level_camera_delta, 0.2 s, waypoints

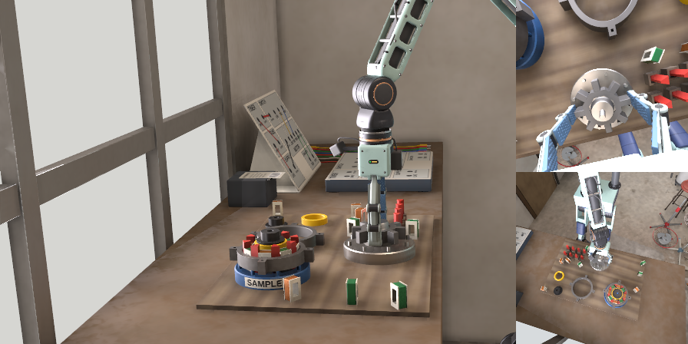R 217 438 1465, 0 100 0, 25 0 97, 108. Base. Camera 495, -1 20 98, 100 6 0

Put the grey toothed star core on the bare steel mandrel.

R500500500500500500511
